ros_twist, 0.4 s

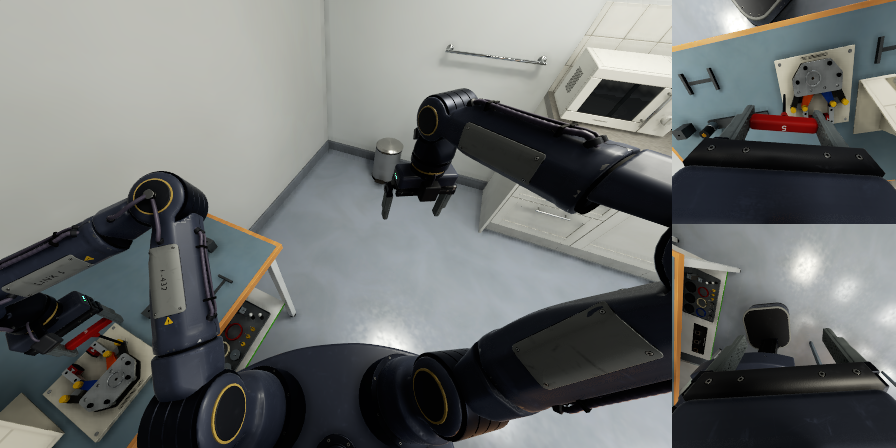R 394 -207 371, 0 0 -100, 0 -100 0, 110. L 233 537 192, 0 -1 -100, -70 71 -1, 83. Base. Camera 48 -5 774, 62 -5 -78, -8 -100 0

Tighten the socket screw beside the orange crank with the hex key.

right_twist: {linear: {x: 0.000, y: 0.001, z: 0.000}, angular: {x: 0.00, y: 0.00, z: 0.00}}
right_gripper: {position: 0.110}
left_twist: {linear: {x: -0.078, y: 0.022, z: -0.031}, angular: {x: 0.00, y: 0.01, z: 0.98}}
left_gripper: {position: 0.073}
cmd_vel: {linear: {x: 0.000, y: 0.000}, angular: {z: 0.000}}
